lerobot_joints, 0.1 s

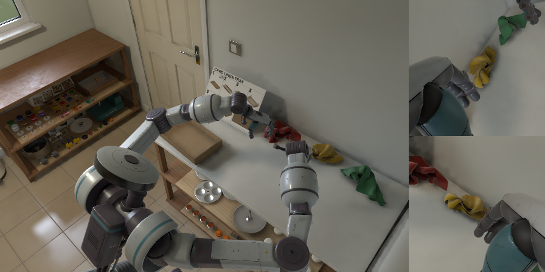R joints 136 58 -90 96 76 -67 35, 845 -326 1019, 1 0 -100, 100 9 1, 74, tips 21 11 153, 30 105 155, 5 105 155. L joints 122 22 -69 80 70 -74 22, 887 -56 1021, 1 0 -100, -82 57 -1, 73, tips 21 -11 153, 30 -105 155, 6 -105 154. Torso joints 307. Base. Camera -167 -798 2293, 47 53 -71, 71 -70 -6
{"right_j1.pos": 135.7, "right_j2.pos": 58.3, "right_j3.pos": -90.2, "right_j4.pos": 95.7, "right_j5.pos": 76.0, "right_j6.pos": -67.3, "right_j7.pos": 35.3, "right_grip.pos": 62, "right_thumb_x.pos": 21.0, "right_thumb_y.pos": 11.1, "right_thumb_z.pos": 153.4, "right_index_x.pos": 29.7, "right_index_y.pos": 105.1, "right_index_z.pos": 154.7, "right_middle_x.pos": 5.5, "right_middle_y.pos": 105.4, "right_middle_z.pos": 154.6, "left_j1.pos": 121.5, "left_j2.pos": 21.7, "left_j3.pos": -69.2, "left_j4.pos": 80.3, "left_j5.pos": 69.7, "left_j6.pos": -74.1, "left_j7.pos": 21.5, "left_grip.pos": 62, "left_thumb_x.pos": 21.0, "left_thumb_y.pos": -11.1, "left_thumb_z.pos": 153.5, "left_index_x.pos": 30.3, "left_index_y.pos": -104.8, "left_index_z.pos": 154.6, "left_middle_x.pos": 5.6, "left_middle_y.pos": -105.2, "left_middle_z.pos": 154.5, "t1.pos": 307.3, "forward.pos": 0.0, "left.pos": 0.0, "turn_left.pos": 0.0}

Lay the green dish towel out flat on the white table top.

{"right_j1.pos": 135.7, "right_j2.pos": 58.3, "right_j3.pos": -90.2, "right_j4.pos": 95.6, "right_j5.pos": 76.1, "right_j6.pos": -67.4, "right_j7.pos": 35.3, "right_grip.pos": 62, "right_thumb_x.pos": 21.1, "right_thumb_y.pos": 10.7, "right_thumb_z.pos": 153.4, "right_index_x.pos": 29.7, "right_index_y.pos": 105.3, "right_index_z.pos": 154.7, "right_middle_x.pos": 5.5, "right_middle_y.pos": 105.6, "right_middle_z.pos": 154.6, "left_j1.pos": 121.6, "left_j2.pos": 21.7, "left_j3.pos": -69.2, "left_j4.pos": 80.3, "left_j5.pos": 69.8, "left_j6.pos": -74.2, "left_j7.pos": 21.5, "left_grip.pos": 62, "left_thumb_x.pos": 21.0, "left_thumb_y.pos": -11.2, "left_thumb_z.pos": 153.4, "left_index_x.pos": 30.2, "left_index_y.pos": -104.3, "left_index_z.pos": 154.6, "left_middle_x.pos": 5.6, "left_middle_y.pos": -104.6, "left_middle_z.pos": 154.6, "t1.pos": 307.1, "forward.pos": 40.2, "left.pos": -20.4, "turn_left.pos": 0.0}
